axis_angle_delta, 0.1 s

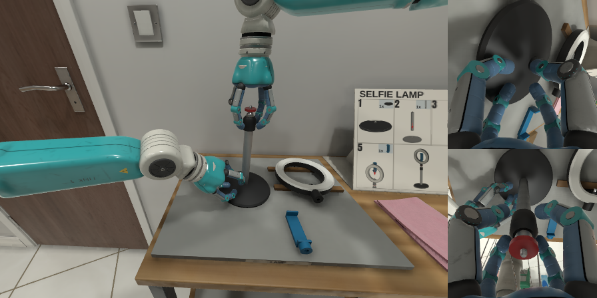R 516 -36 217, 0 1 -100, -66 -76 0, 41, tips 0 -27 123, 27 0 124, 0 27 123, -27 0 123. L 494 -4 50, 43 -61 -66, 85 2 53, 28, tips 0 21 123, 21 0 123, 0 -21 123, -21 0 123. Base. Head 3 29. Camera 167 4 332, 88 4 -48, 5 -100 0

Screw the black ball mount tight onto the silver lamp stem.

right position: 0.1 0.0 -0.1; rotation: -0.01 0.08 -1.00 0.6; gripper: 3.3; thumb: 0.0 0.5 0.0; index: -0.6 0.0 0.0; middle: 0.0 -0.4 0.1; ring: 0.5 0.0 0.0
left position: -0.1 0.2 -0.8; rotation: 0.76 0.63 0.15 0.7; gripper: 3.7; thumb: 0.0 0.0 0.0; index: 0.2 0.0 0.1; middle: 0.0 -0.9 0.3; ring: 0.0 0.0 0.0
base: 0.0 0.0 0.0
head: -0.1 0.0
